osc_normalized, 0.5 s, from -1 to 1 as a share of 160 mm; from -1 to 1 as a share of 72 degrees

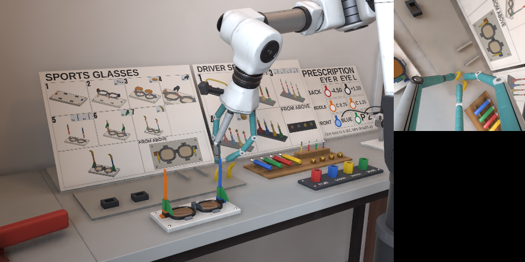R 461 24 76, 41 -3 -91, 41 -89 21, 21, tips 0 -17 200, 15 9 199, -14 8 200. Camera -278 584 369, 81 -54 -24, -55 -83 0

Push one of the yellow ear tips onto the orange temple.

[0.007, 0.002, -0.013, -0.002, -0.006, -0.002, 0.77, 0.000, 0.000, 0.000, 0.000, 0.000, 0.000, 0.000, 0.000, 0.000]
